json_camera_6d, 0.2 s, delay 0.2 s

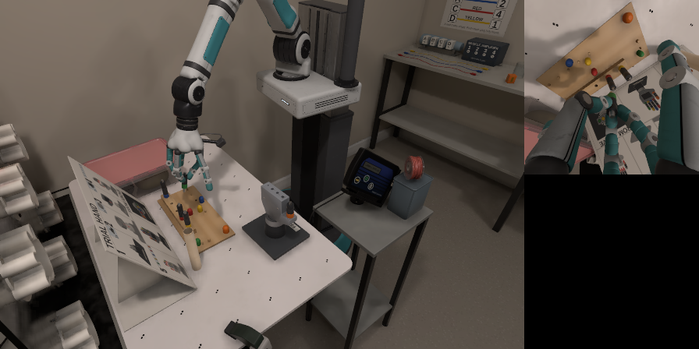R -230 5 956, -14 91 39, -78 14 -61, 10, tips 0 -13 145, 94 -30 143, 8 11 146, -8 10 146, -93 -30 143. Base. Camera 743, -3 -80 -60
{"arm": {"position": [-0.230, 0.005, 0.956], "rotation": [0.607, 0.388, -0.694, -0.783, 0.143, -0.605], "gripper": 0.010, "thumb": [0.000, -0.013, 0.145], "index": [0.094, -0.030, 0.143], "middle": [0.008, 0.011, 0.146], "ring": [-0.008, 0.010, 0.146], "little": [-0.093, -0.030, 0.143]}, "base": [0.000, 0.000, 0.000]}

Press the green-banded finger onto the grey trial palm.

{"arm": {"position": [-0.149, -0.028, 0.910], "rotation": [0.609, 0.321, -0.725, -0.782, 0.088, -0.617], "gripper": 0.009, "thumb": [0.000, 0.013, 0.126], "index": [0.091, -0.029, 0.145], "middle": [-0.008, -0.010, 0.129], "ring": [0.007, -0.010, 0.129], "little": [-0.089, -0.029, 0.145]}, "base": [0.000, 0.000, 0.000]}
